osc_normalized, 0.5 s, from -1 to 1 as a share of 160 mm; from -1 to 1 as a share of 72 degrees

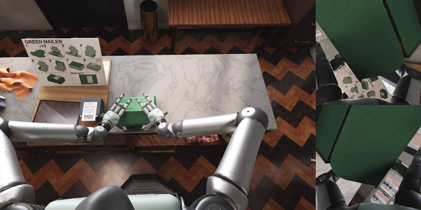R 561 -89 964, 74 26 -62, 41 56 72, 51, tips 0 -35 131, 23 101 130, 0 33 132, -23 101 131. L 557 93 964, 74 -24 -63, -43 55 -72, 51, tips 0 35 130, 23 -100 131, 0 -34 132, -23 -101 130. Base. Camera 156 -100 1940, 40 -2 -92, -4 -100 1

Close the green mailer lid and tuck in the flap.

[0.002, -0.002, -0.001, 0.000, 0.000, 0.000, 0.23, 0.000, 0.007, -0.008, 0.000, 0.000, 0.000, 0.000, 0.000, 0.000, 0.000, 0.000, 0.000, -0.027, 0.125, 0.073, 0.000, 0.000, 0.000, 0.25, 0.000, -0.006, -0.004, 0.000, 0.000, 0.000, 0.000, 0.000, 0.000, 0.000, 0.000, 0.000, 0.000, 0.000, 0.000]
